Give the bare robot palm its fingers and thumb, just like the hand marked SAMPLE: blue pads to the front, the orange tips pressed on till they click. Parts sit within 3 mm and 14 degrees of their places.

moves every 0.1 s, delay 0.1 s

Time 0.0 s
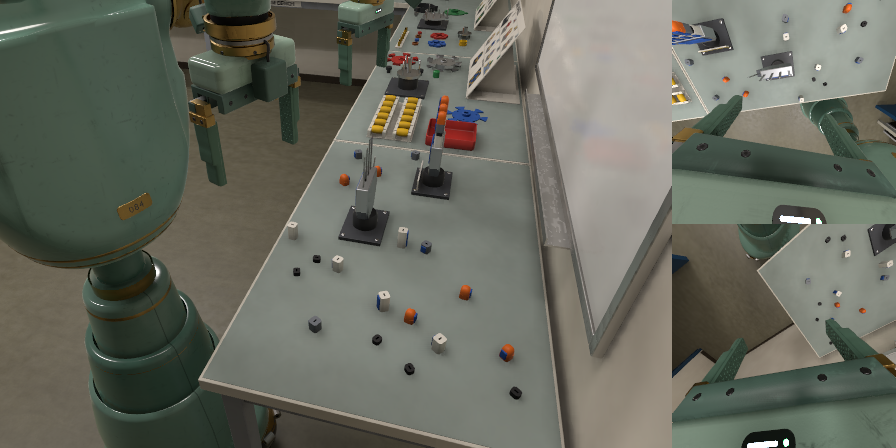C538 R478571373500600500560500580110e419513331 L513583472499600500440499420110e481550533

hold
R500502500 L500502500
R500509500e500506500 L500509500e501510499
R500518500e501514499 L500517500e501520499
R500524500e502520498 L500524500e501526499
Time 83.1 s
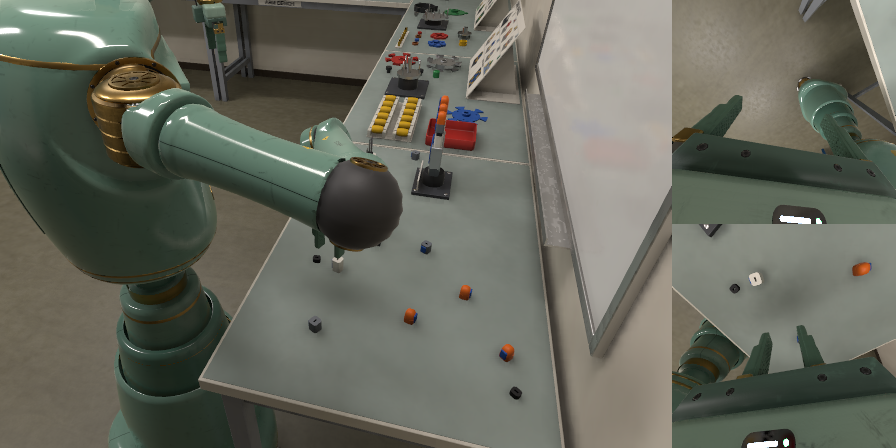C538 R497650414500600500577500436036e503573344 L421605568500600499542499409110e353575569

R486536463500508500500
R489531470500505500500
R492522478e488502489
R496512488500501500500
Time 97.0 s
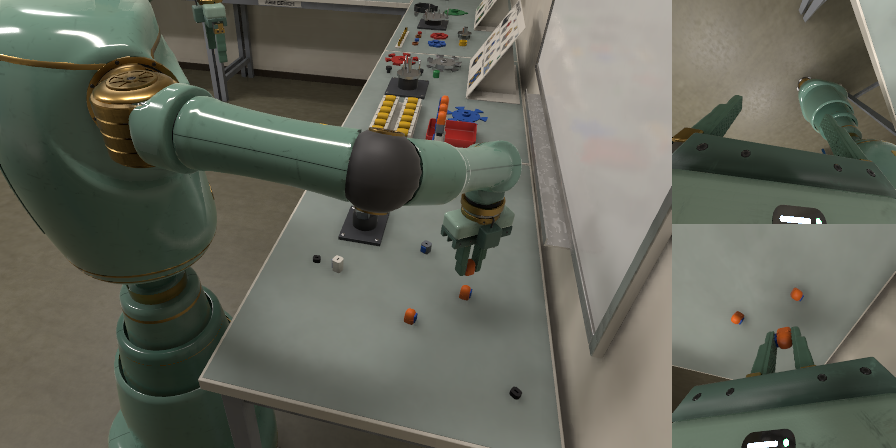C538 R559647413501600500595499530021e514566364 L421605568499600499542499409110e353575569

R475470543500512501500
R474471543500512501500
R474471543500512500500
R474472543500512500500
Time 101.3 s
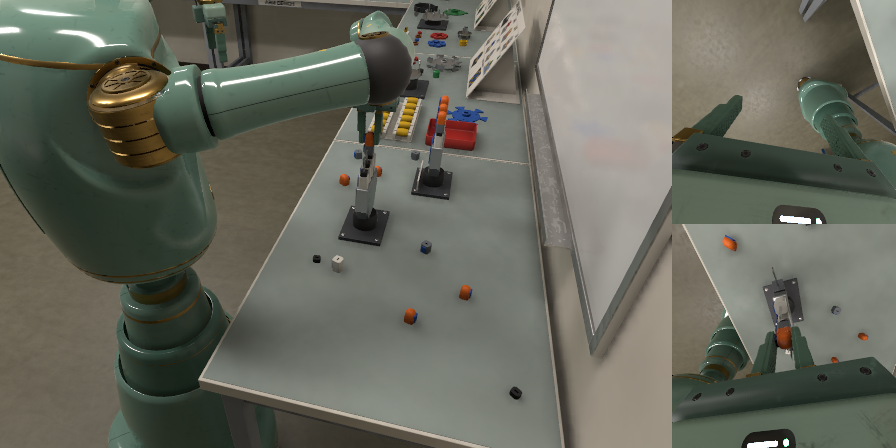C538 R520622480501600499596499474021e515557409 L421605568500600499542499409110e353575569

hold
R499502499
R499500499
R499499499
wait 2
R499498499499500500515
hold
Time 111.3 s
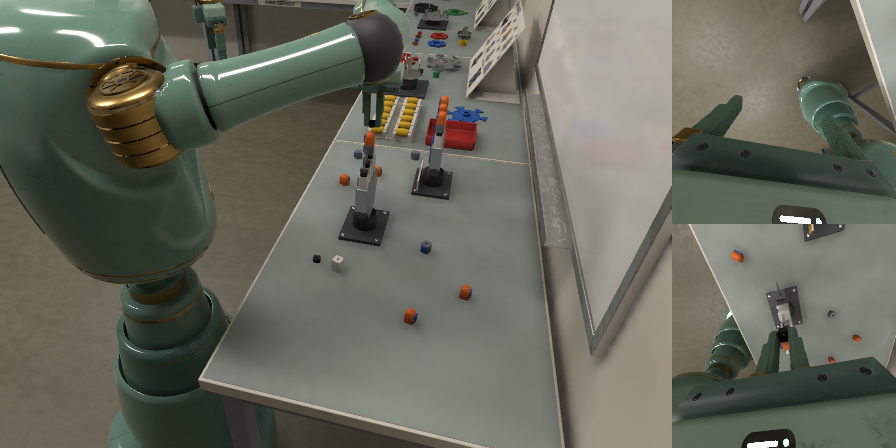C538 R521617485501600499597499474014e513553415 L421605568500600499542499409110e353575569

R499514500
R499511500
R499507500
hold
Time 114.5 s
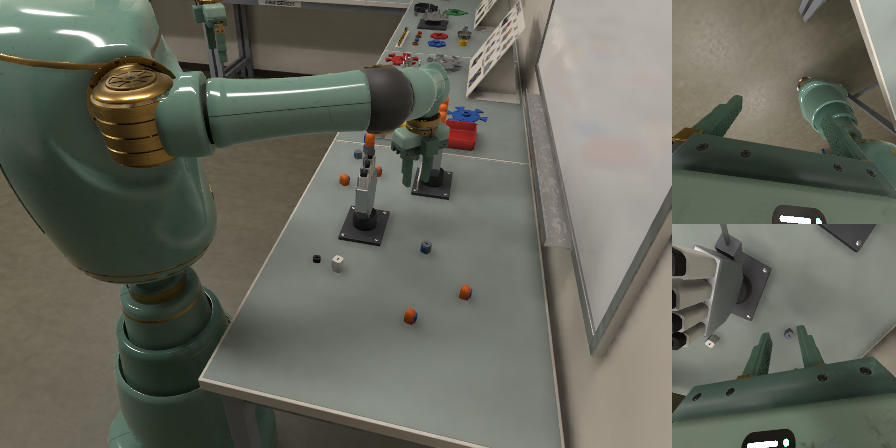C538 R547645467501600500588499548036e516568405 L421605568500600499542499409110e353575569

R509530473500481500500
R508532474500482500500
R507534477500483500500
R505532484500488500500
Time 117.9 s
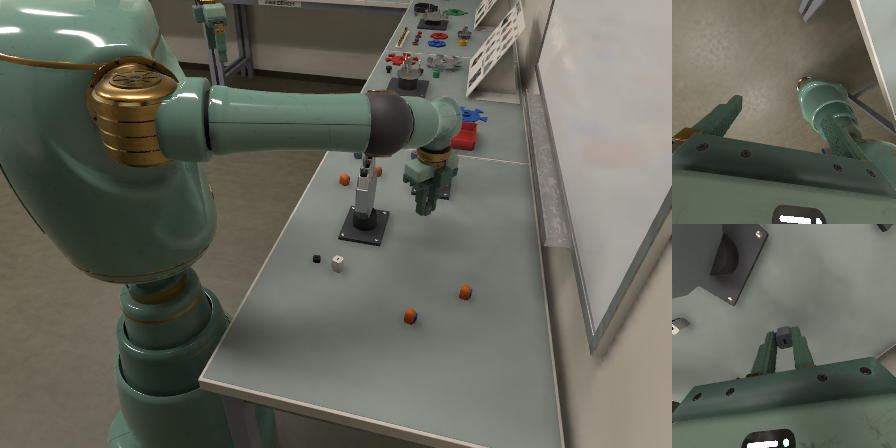C538 R550651463500600500587500549021e516572405 L421605568500600499542499409110e353575569

R491460518500518500500
R489460516500518500500
R486460513500518500500
R483460511500518500500
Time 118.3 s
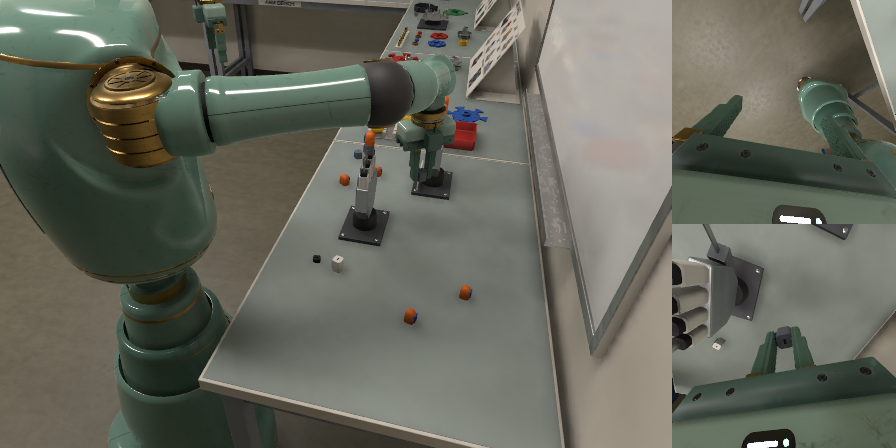C538 R546634471501600500597500524021e516562407 L421605568500600499542499409110e353575569

R481460508500517500500
R479461507500517500500
R475464508500518501500
R472469512499518501500
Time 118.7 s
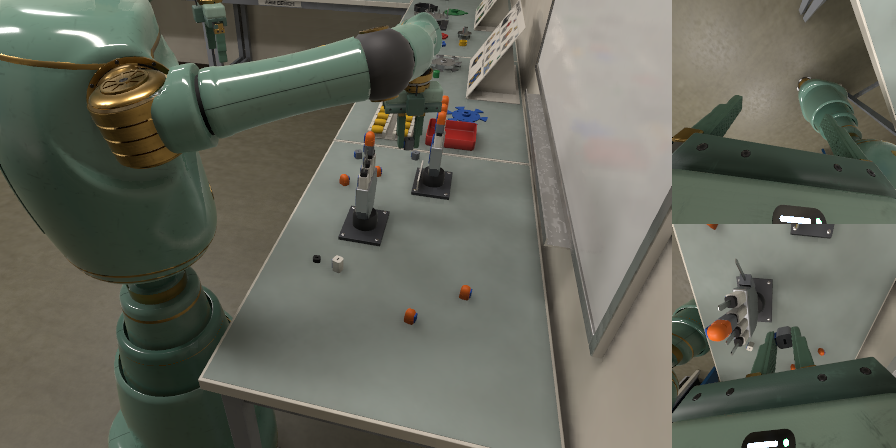C538 R537617474501600500600499497021e515552407 L421605568500600499542499409110e353575569

R468478519499517500500
R467488523500515500500
R472497522500510500500
R480501518500505501500
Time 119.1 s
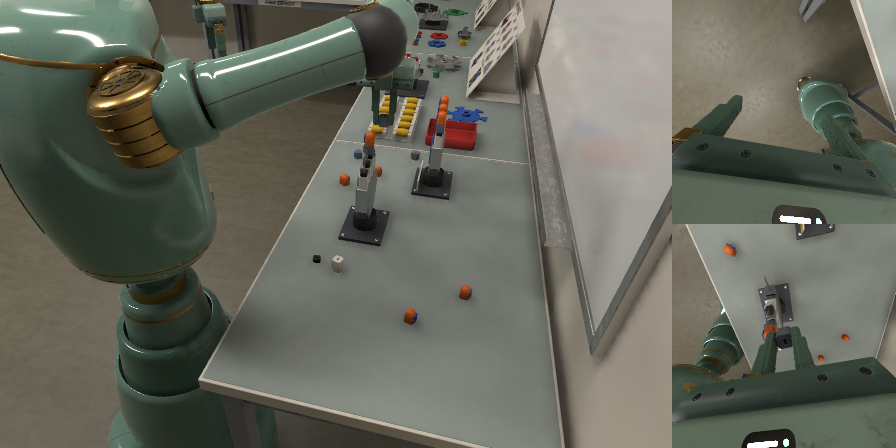C538 R524611483501600499597499476021e512549413 L421605568500600499542499409110e353575569

R489502510
hold
R499500499501500500500
R500500499
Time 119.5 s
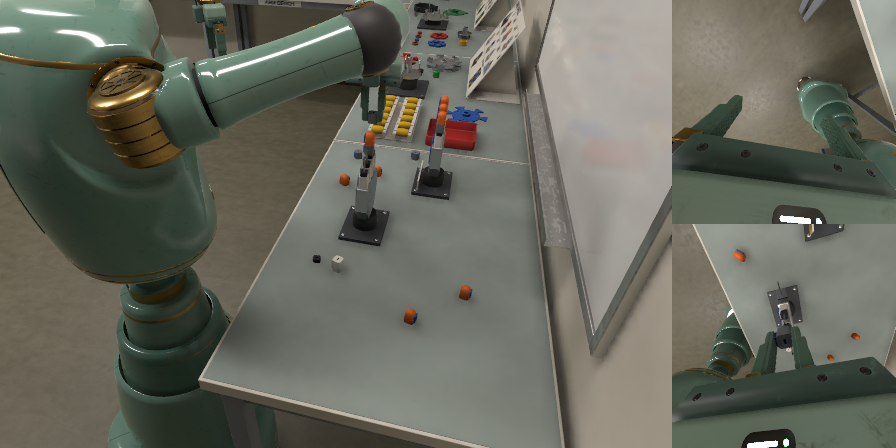C538 R521612486500600499597500475021e512549415 L421605568500600499542499409110e353575569

hold
hold
hold
hold
R500508500
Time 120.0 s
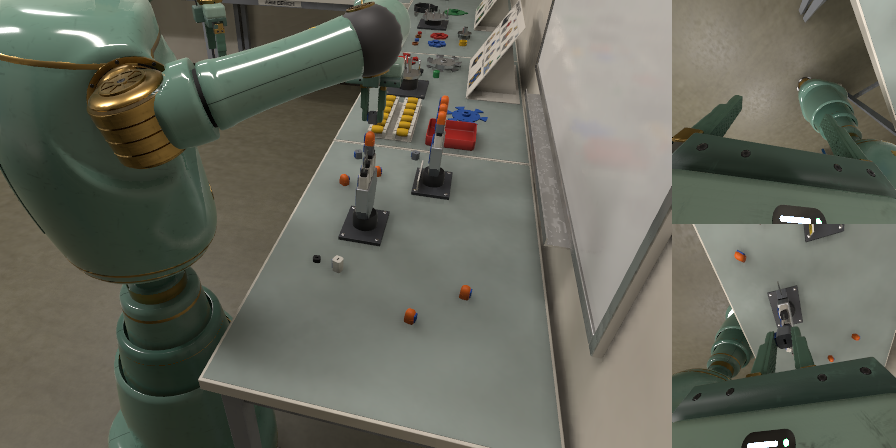C538 R521612486500600499597500475021e512549415 L421605568500600499542499409110e353575569

R500516500
R499518500
R499516500
R500514500
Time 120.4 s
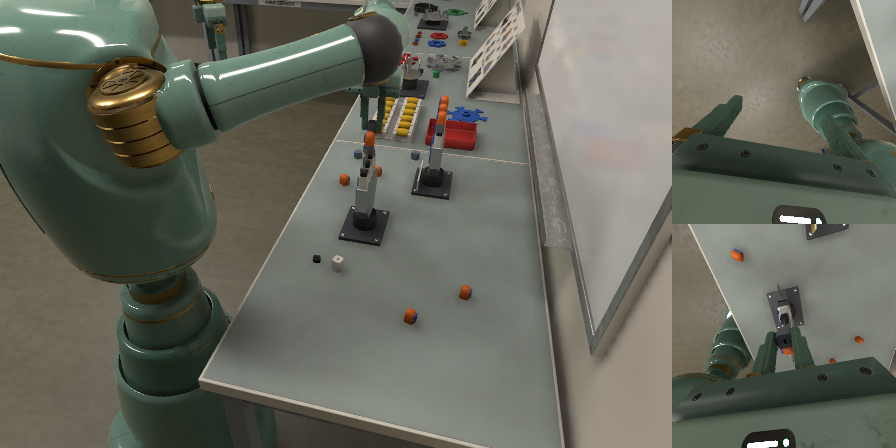C538 R521619486500600499597500475021e512553416 L421605568500600499542499409110e353575569

R500512499
R500507499
hold
R499499500
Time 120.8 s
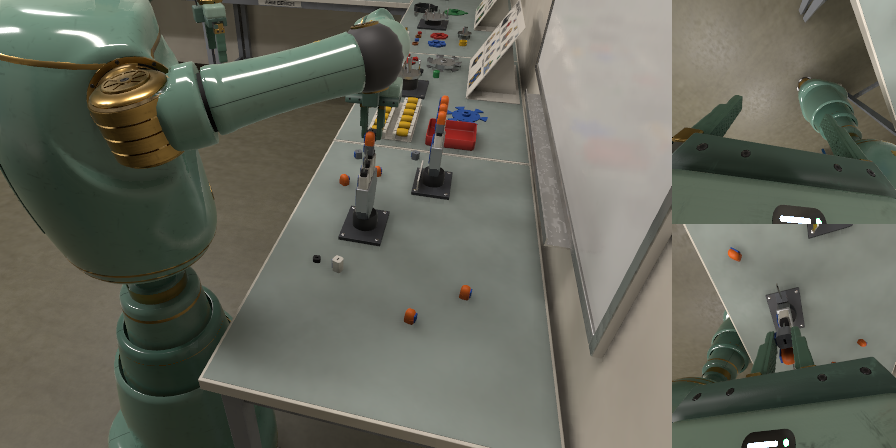C538 R521622486500600499597500475021e513555416 L421605568500600499542499409110e353575569

R499499500
R499501500
R500507500
R500513500
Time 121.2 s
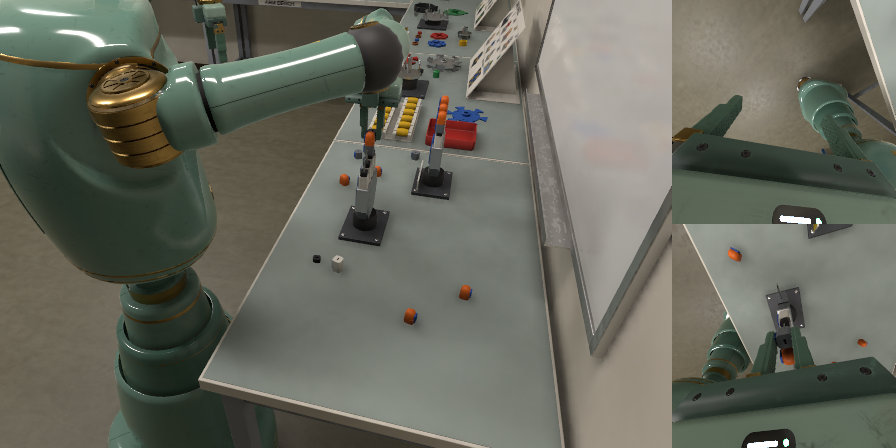C538 R521623486500600499597500475021e513556416 L421605568500600499542499409110e353575569

R500516500
R499515500500500499515
R499509500
hold
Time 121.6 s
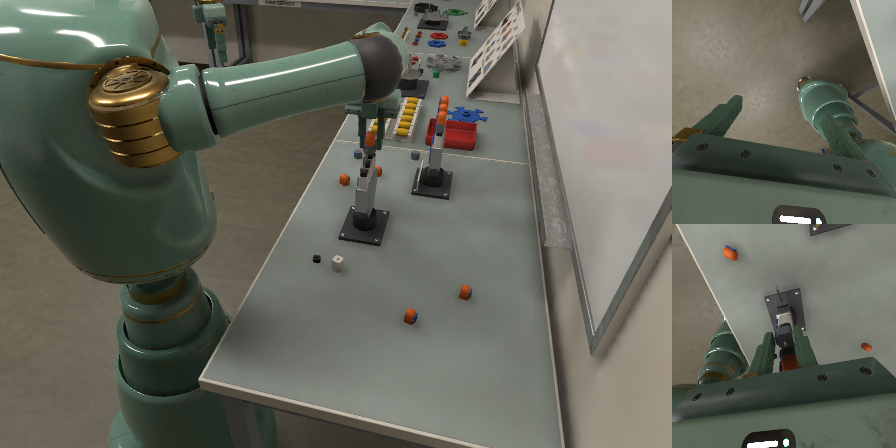C538 R521629486501600499597499475036e513560417 L421605568500600499542499409110e353575569

R500500499
hold
hold
hold
R500487500
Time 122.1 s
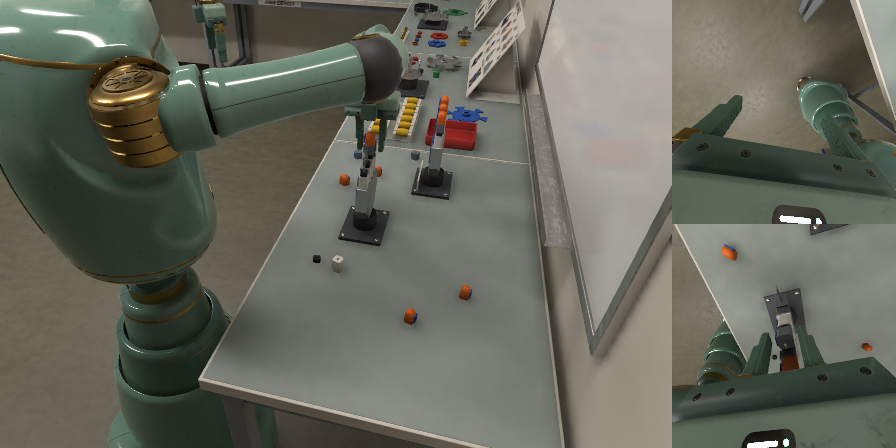C538 R521630486501600499597499475036e513560417 L421605568500600499542499409110e353575569

R500474500
R501464498
R505462494
R516472484
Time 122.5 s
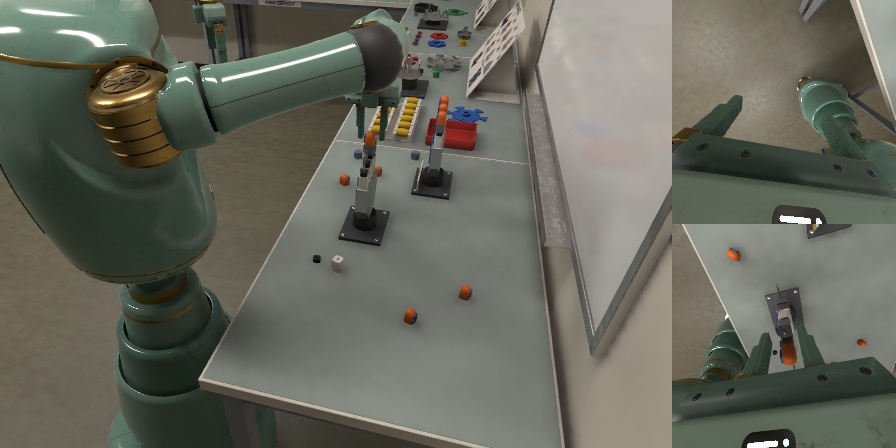C538 R521618485501600499597499475036e513552415 L421605568500600499542499409110e353575569

R527488474500501501500e506497478
R535507469500502501500
R537521468500503500500
R535531470500503500500
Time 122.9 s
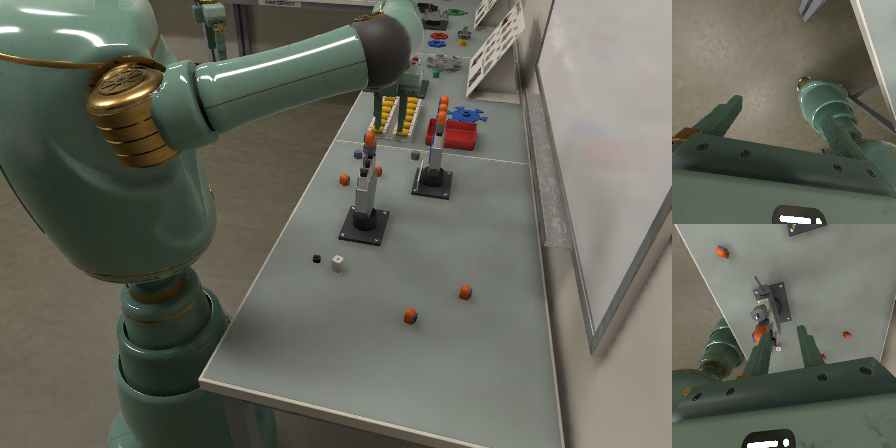C538 R533616475500600499596500473036e515553405 L421605568500600499542499409110e353575569

R532534472500503499500
R529536470500503499500
R527535466500503500500
R524533462500503500500
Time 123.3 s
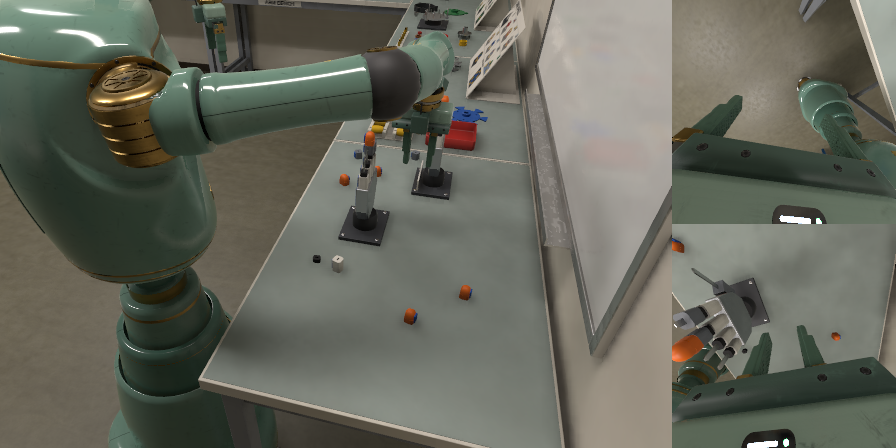C538 R547631462500600499595500468036e518562397 L421605568500600499542499409110e353575569

R521531459500503500500
R519530456500503500500
R518529455501503499500
R517529456501503499500
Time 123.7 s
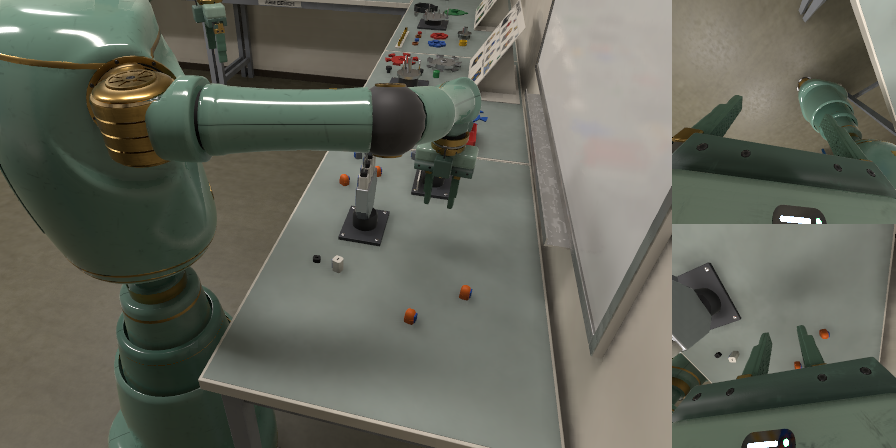C538 R556644444499600499593500464036e518569386 L421605568500600499542499409110e353575569

R517530456500503500500
R518531458500503500500
R518531461
R516527469500502499500
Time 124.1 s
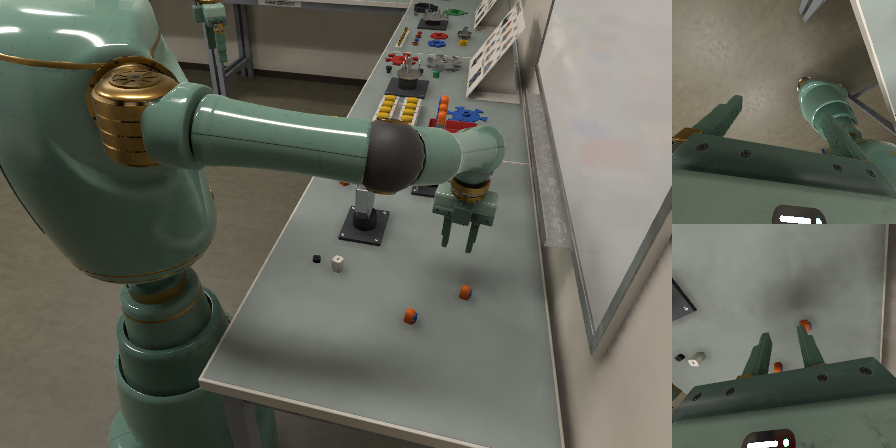C538 R564658426499600500592501460036e516577378 L421605568500600499542499409110e353575569

R512521479
R506511490
R502503497
hold
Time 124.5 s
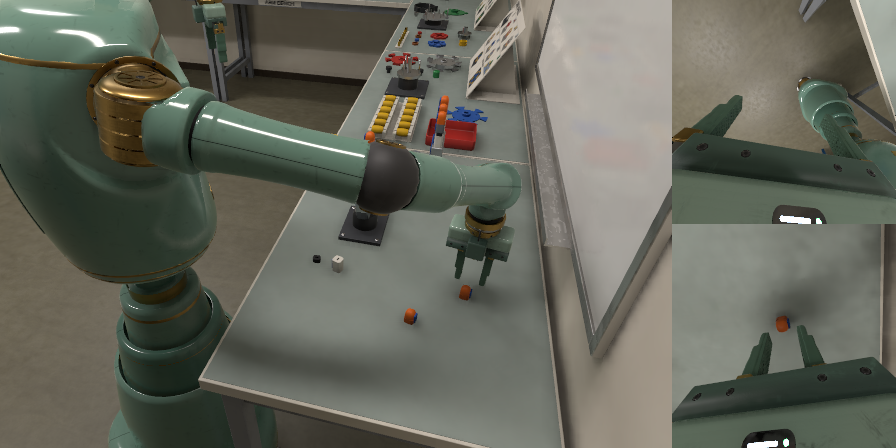C538 R568665418500600500591500459036e516580378 L421605568500600499542499409110e353575569

hold
hold
R499510500
R497520500
R497523500
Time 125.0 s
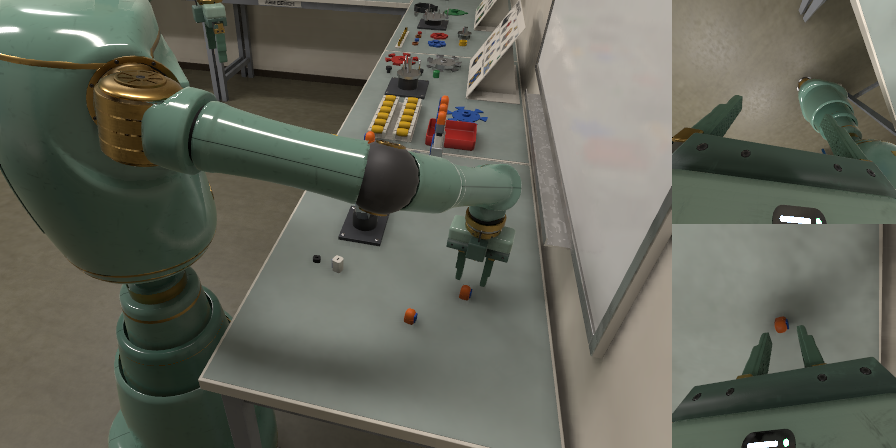C538 R568668418500600500591500459036e515583379 L421605568500600499542499409110e353575569

R499519501
R499514500
R499511500
hold
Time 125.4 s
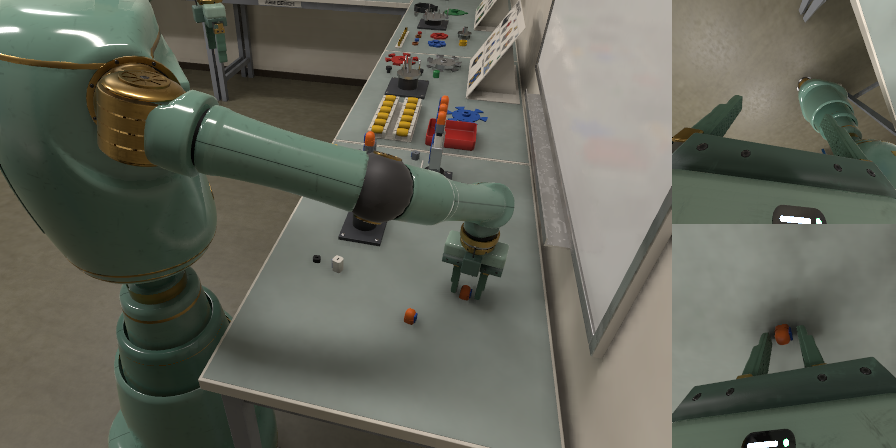C538 R567676418500600500591500459036e515587382 L421605568500600499542499409110e353575569

R500502500
hold
R499499500500500500464
hold
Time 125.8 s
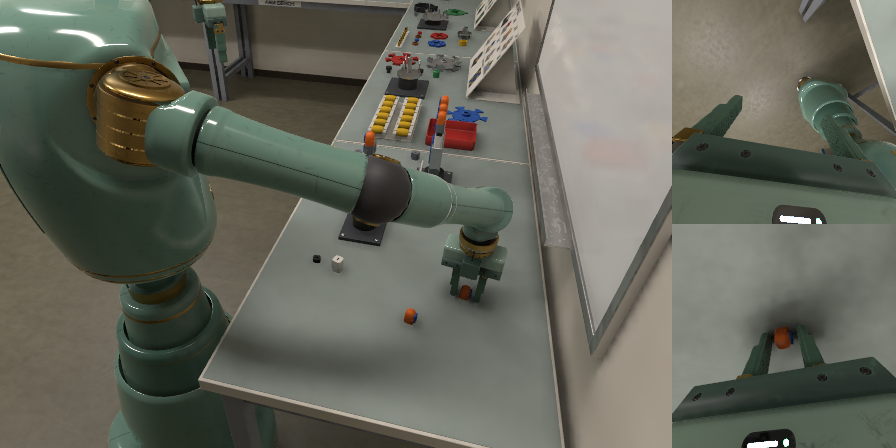C538 R567677418500600500591500459028e515588382 L421605568500600499542499409110e353575569

hold
hold
R500500500
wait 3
R500487501500501500500
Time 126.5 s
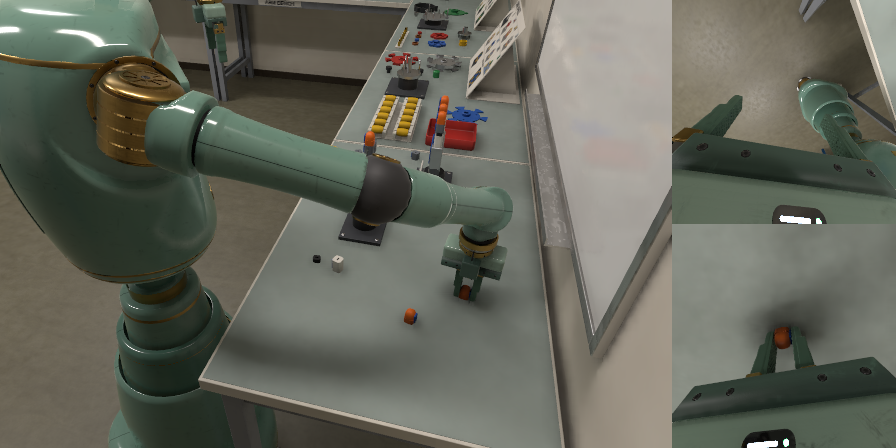C538 R567677418500600500591500459021e515588382 L421605568500600499542499409110e353575569

R499475503500503500500
R497468507500509501500
R495469512500516501500
R495473514500519500500
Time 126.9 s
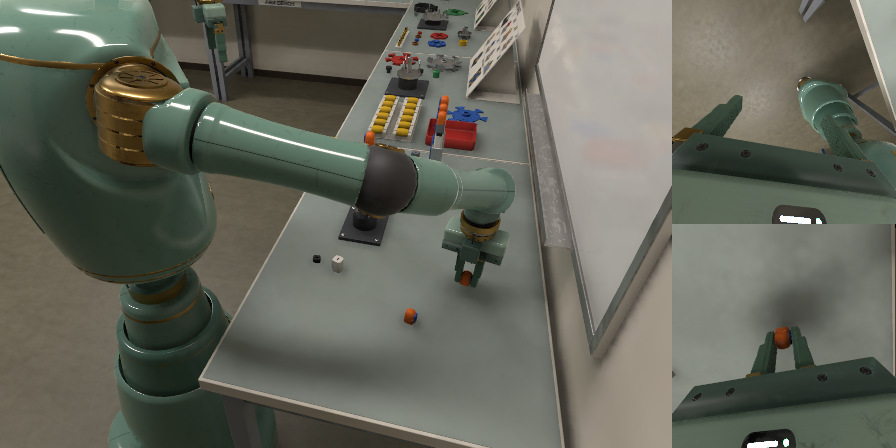C538 R566665421500600500585500447021e516580379 L421605568500600499542499409110e353575569

R495479514500519500500
R495482514500519500500
R495484515500519500500
R495484515500519500500
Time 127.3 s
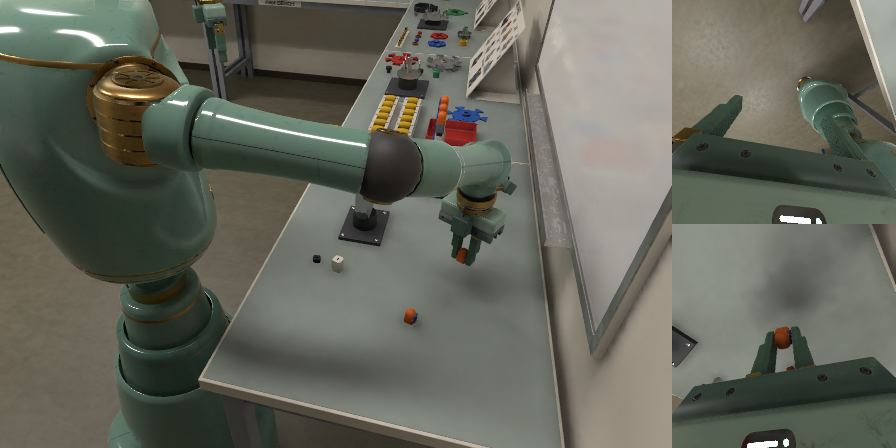C538 R564657427500600500567499425021e517576380 L421605568500600499542499409110e353575569

R495485515500520501500
R495485516501520500500
R495485516500519500500
R494485516500519500500
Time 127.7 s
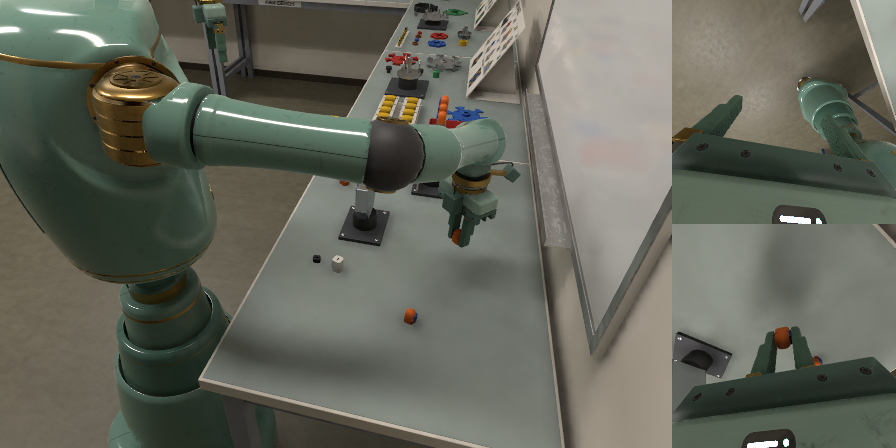C538 R562651434500600500542500409021e517573382 L421605568500600499542499409110e353575569

R494485516500519500500
R494486516500519500500
R493486515500519500500
R493486515500519500500
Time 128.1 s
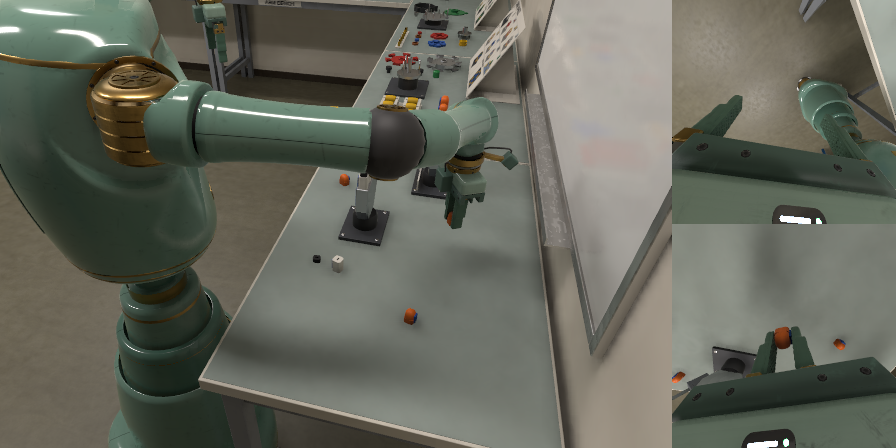C538 R560645441500600500515500401021e518571386 L421605568500600499542499409110e353575569

R493485515500520500500
R492485515500520500500
R491485515500519500500
R490485514500519500500
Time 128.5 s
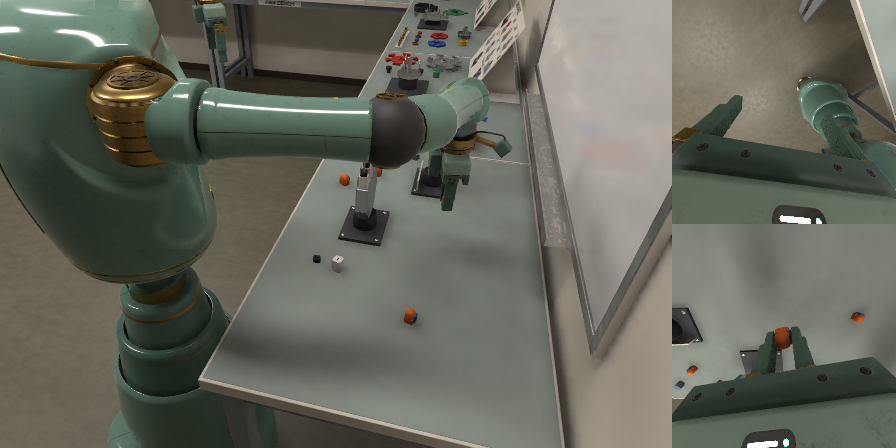C538 R556638448500600500485500401021e518568389 L421605568500600499542499409110e353575569

R490486513501519500500
R490486513501519500500
R490485514500519500500
R489485513500520501500
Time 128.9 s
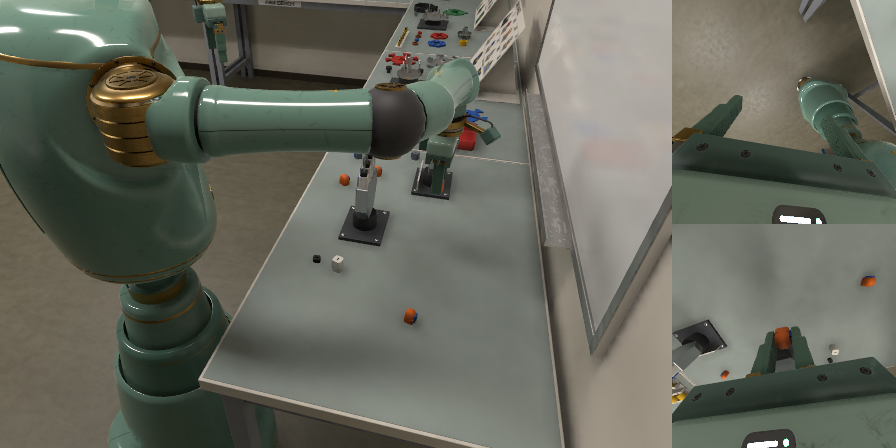C538 R552632454501600500458500409021e518566391 L421605568500600499542499409110e353575569

R489485513500520500500
R488486512500519500500
R488486512500519500500
R488486511500519500500
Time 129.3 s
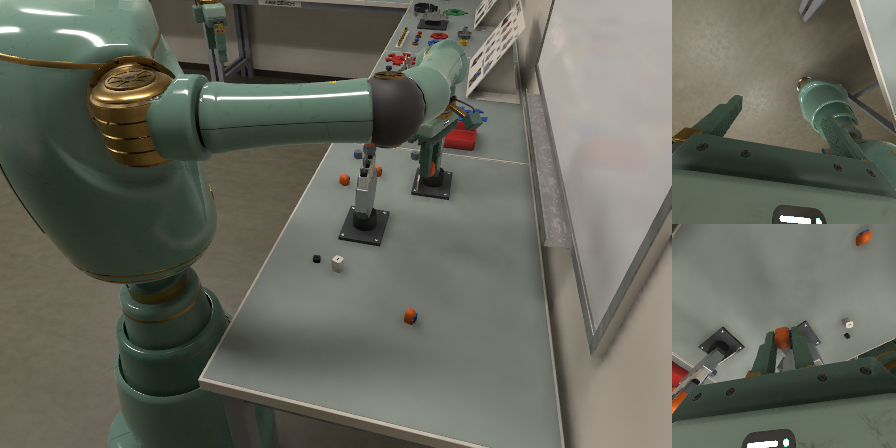C538 R547626459501600500433500426021e518564394 L421605568500600499542499409110e353575569

R487485511500519500500
R486485511500519500500
R486486511500519501500
R486487512500519501500
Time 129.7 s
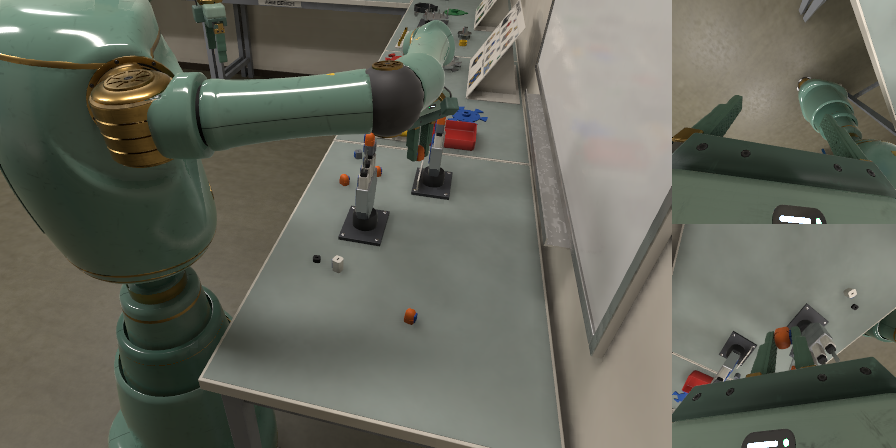C538 R542620464500600500415500448021e518561396 L421605568500600499542499409110e353575569

R486487512500520500500
R486488512500520500500
R486489512500519500500
R486490513500519500500
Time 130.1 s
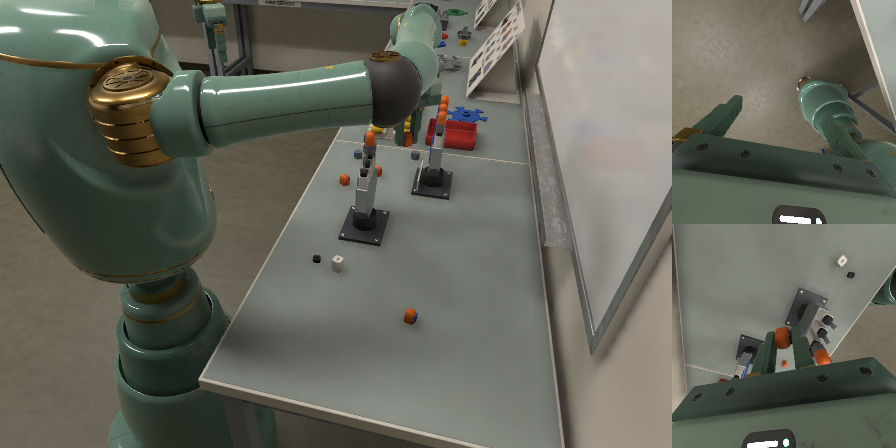C538 R536615469500600499403500475021e517560400 L421605568500600499542499409110e353575569

R485491514500519500500
R485492515501520500500
R485493516501519500500
R483496519500519500500
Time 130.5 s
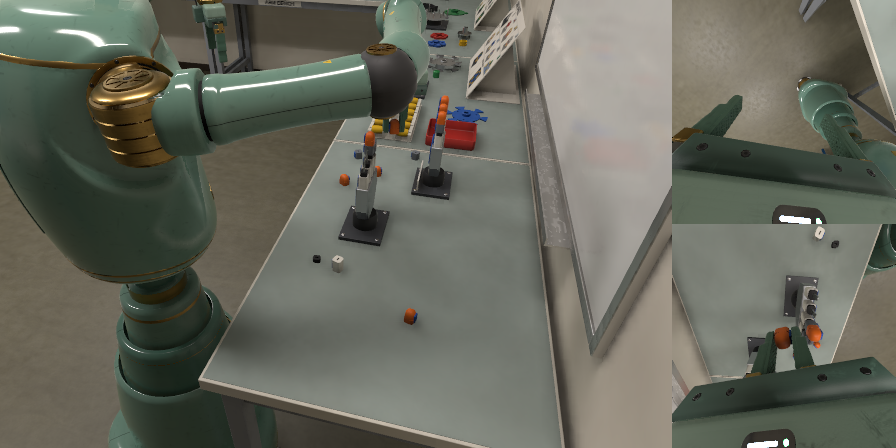C538 R530612476500600500400500503021e516559405 L421605568500600499542499409110e353575569

R481498522500518500500
R481501523500514500500
R483503521500508500500
R490503513501504500500
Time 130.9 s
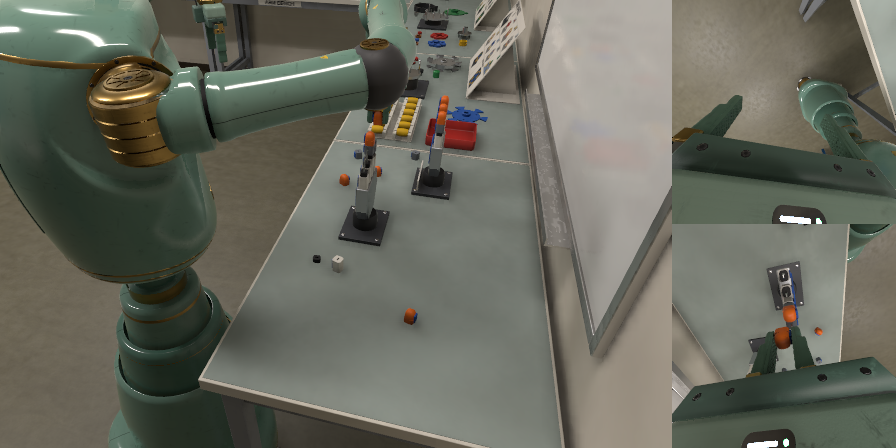C538 R522612485500600499403500524021e514561414 L421605568500600499542499409110e353575569

hold
hold
R500499499
hold
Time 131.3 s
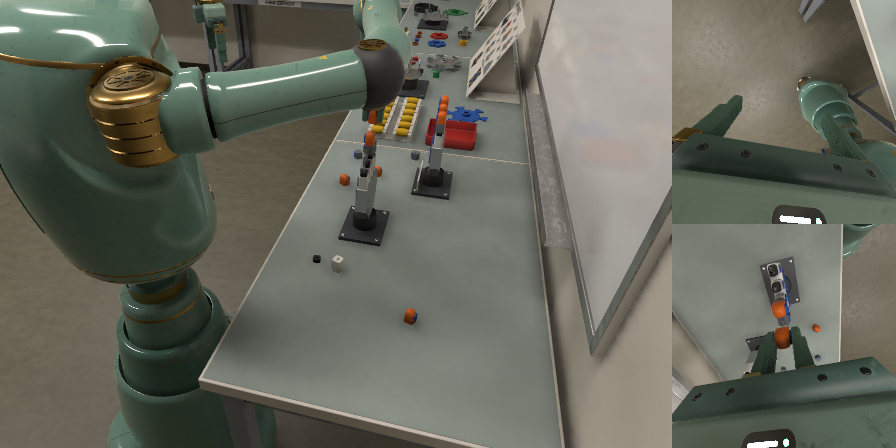C538 R521612486500600500403500525021e514561415 L421605568500600499542499409110e353575569

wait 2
R499508499
R499516499500501501500
R500518500
R500515500501500500500
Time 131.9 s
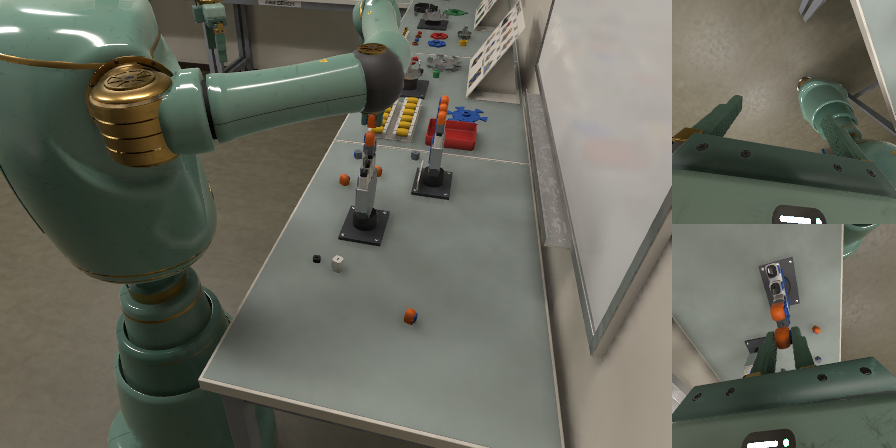C538 R521617486499600500403499526021e514564415 L421605568500600499542499409110e353575569

R499513500
R499511499
R499507499
R500502500
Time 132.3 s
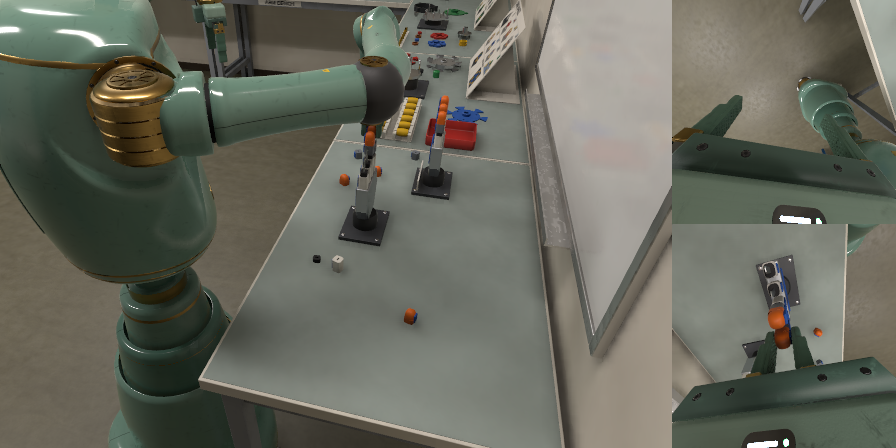C538 R521622486500600500403500526021e514568414 L421605568500600499542499409110e353575569

hold
hold
R499502500
R499505500
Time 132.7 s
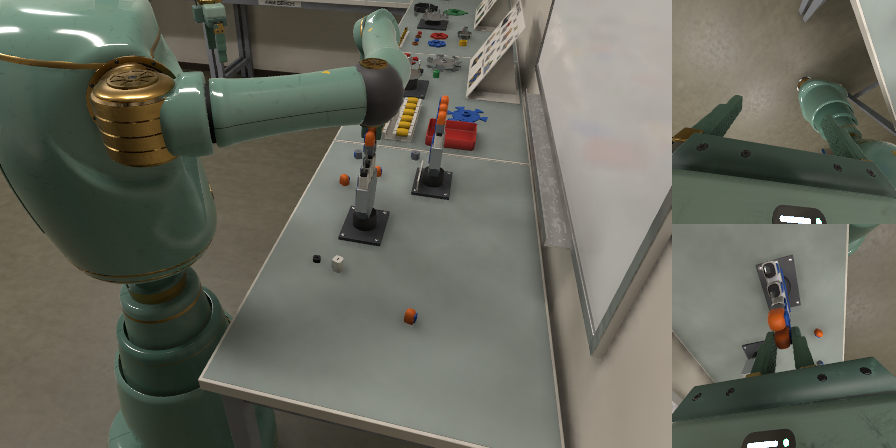C538 R521623486500600500403499526021e514568415 L421605568500600499542499409110e353575569

R499506500
R499505500
R499503500
R499503500
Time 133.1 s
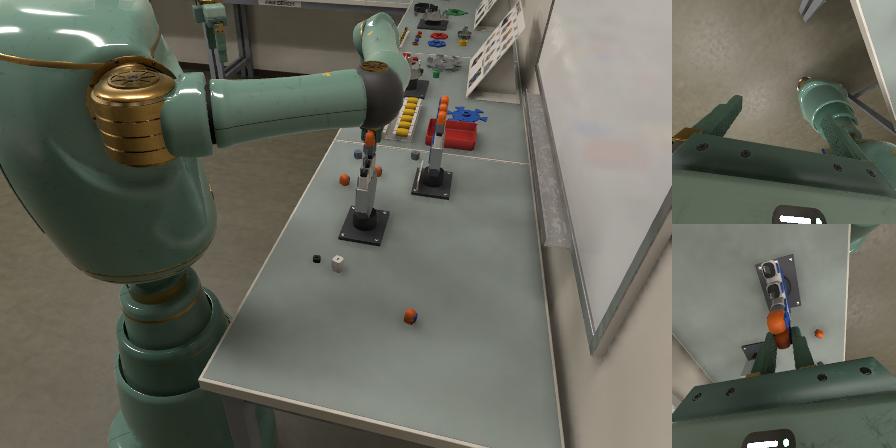C538 R521624486500600500403500526021e514569415 L421605568500600499542499409110e353575569

hold
hold
R499502500
R499501500
R499500500
hold
R499499500
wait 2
R499499500500500500515
hold
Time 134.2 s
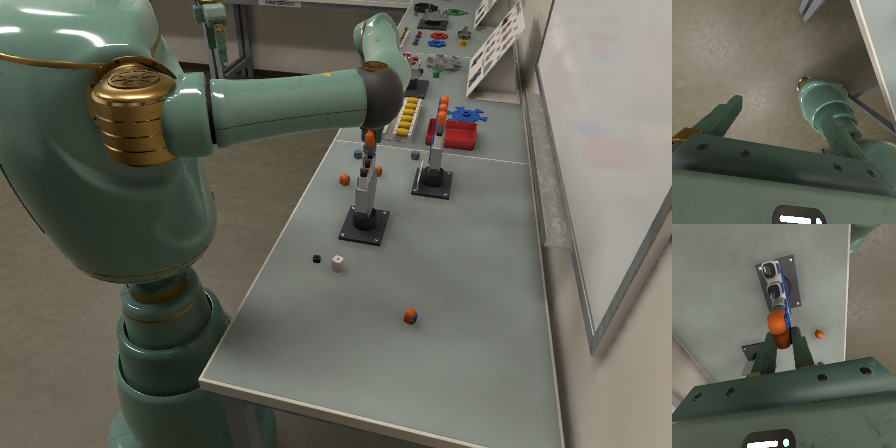C538 R521624486499600500403499526023e514569415 L421605568500600499542499409110e353575569

hold
R500500500
R500496500
R500489500
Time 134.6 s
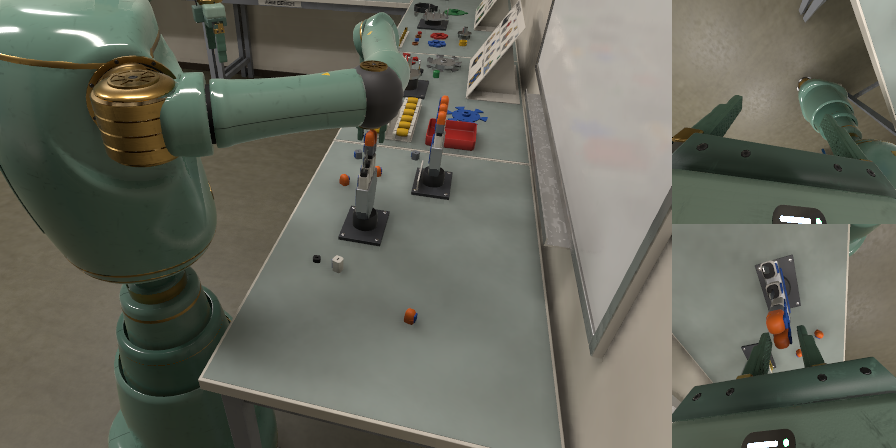C538 R521624486499600500403499526036e514568415 L421605568500600499542499409110e353575569

R500481499
R500474499
R500473500
R500478500
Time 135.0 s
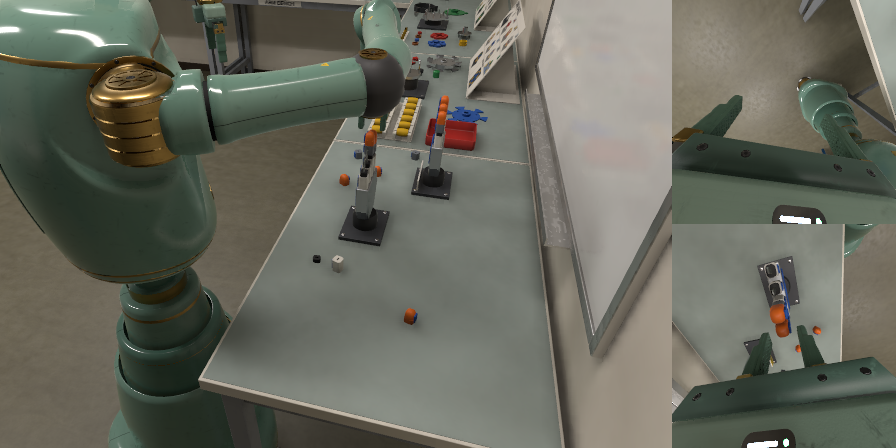C538 R521614486499600500403499526036e514562415 L421605568500600499542499409110e353575569

R500487500
R500494499
hold
hold
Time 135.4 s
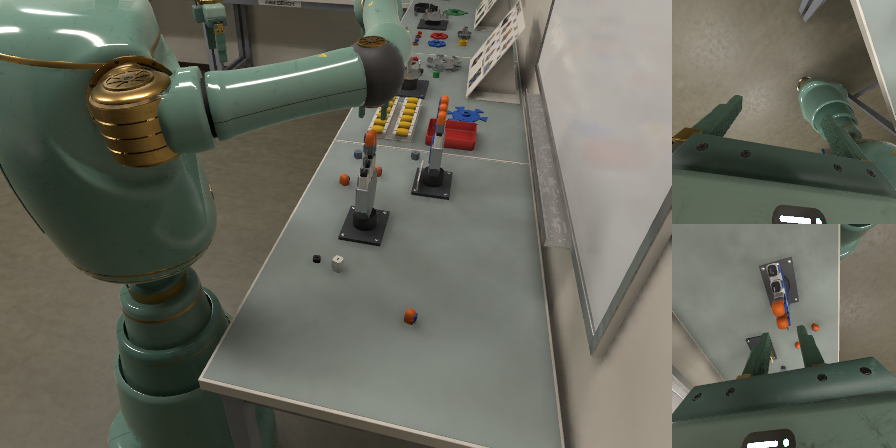C538 R521611486499600500403499526036e514560415 L421605568500600499542499409110e353575569

hold
B501502500
B504508498
B507516496
B511524494
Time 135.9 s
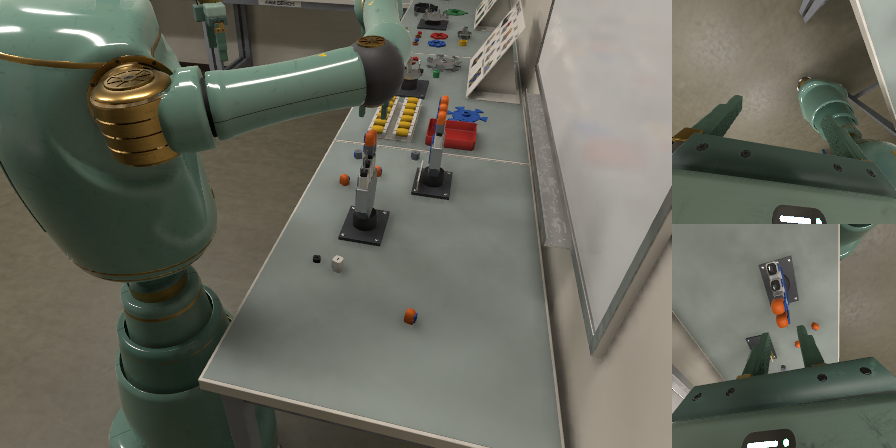C538 R521611489499600500404499526036e513560418 L422605571500600499542500409110e354575573

B515531492
B519539490
B522545488
B525550486
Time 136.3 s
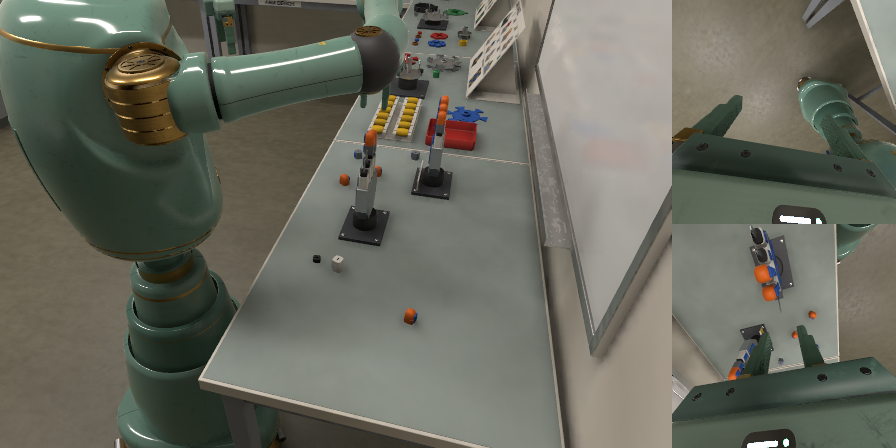C538 R523611503499600500404499529036e513560432 L426605588500600499539499408110e358575592

B527555485
B529559484
B530561484
B530561484
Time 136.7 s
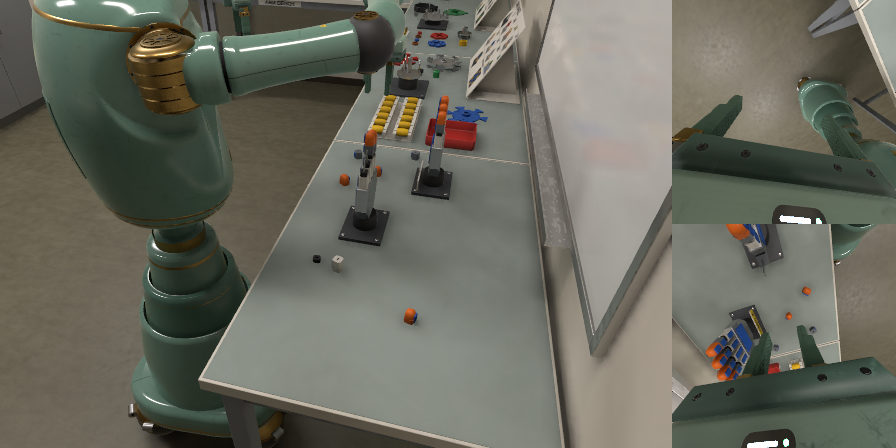C538 R527611525499600500406499534036e513560455 L434605615500600499535499406110e366575621

B529560484
B529558484
B528556485
B525552487
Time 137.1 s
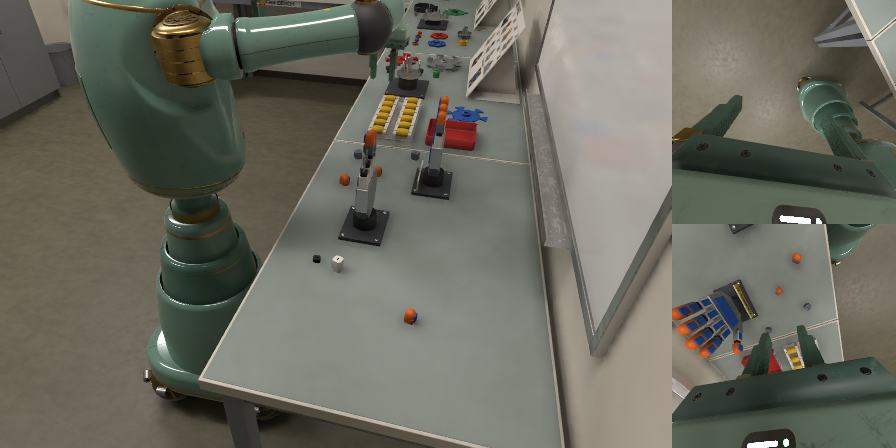C538 R531611547499600500407499538036e515560477 L443605641499600499530499405110e375575650

B522547488
B519540489
R499499498 B516533491
B513526493
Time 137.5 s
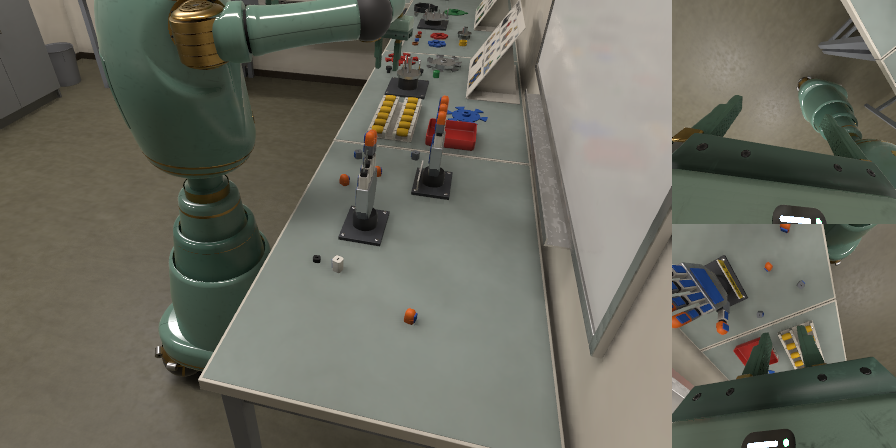C538 R535611563499600500409499541036e516560493 L449605659499600499527499404110e382575671

B509518495
B504510498
hold
hold
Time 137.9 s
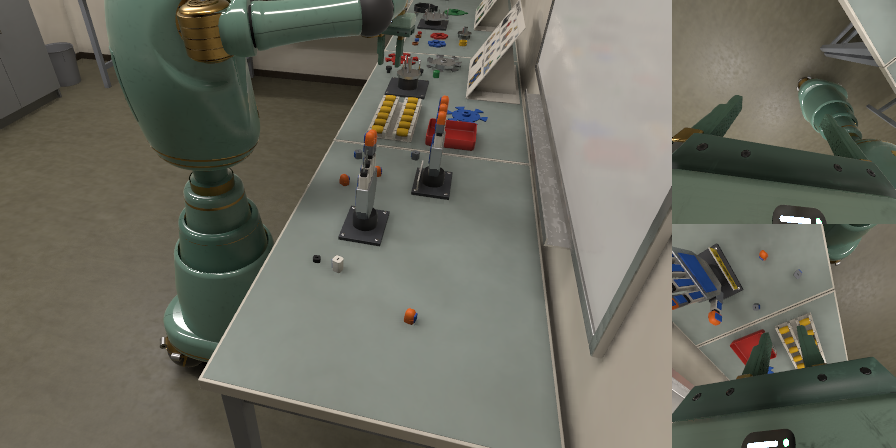C538 R536611567499600500409499542036e517560498 L451605664499600499526499404110e384575676

hold
hold
hold
hold
